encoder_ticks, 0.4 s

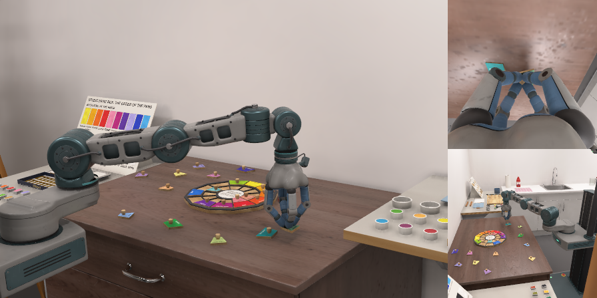R joints -2 61 76 13 -14 91 89, 518 -460 902, 0 0 -100, -70 -72 0, 7, tips 0 -13 157, 12 0 157, 0 13 157, -14 0 156. Torso joints 585. Base. Camera -853 -1314 1508, 77 59 -25, 60 -80 -5
2030,2745,2916,2196,1887,3079,3056,7,0,-13,157,12,0,157,0,13,157,-14,0,156,585,0,0,2048

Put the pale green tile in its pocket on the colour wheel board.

1911,2805,2872,2247,1756,3073,2899,0,0,-5,152,-1,0,149,0,-1,149,0,0,149,585,0,0,2048
